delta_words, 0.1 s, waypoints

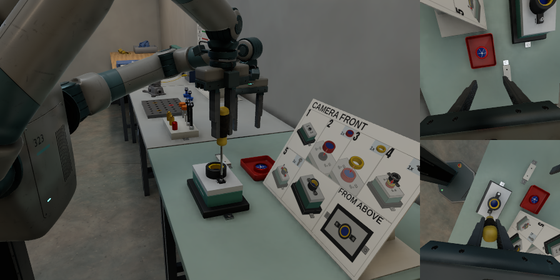R 28 288 774, -1 100 1, 82 0 57, 29. L 124 374 1062, 0 100 0, -96 0 -30, 75. Base. Camera 511, 0 37 93, 100 1 0

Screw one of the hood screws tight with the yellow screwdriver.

R left 1 up 4 tipaway 0 close 9 L right 0 tipaway 0 B500500500
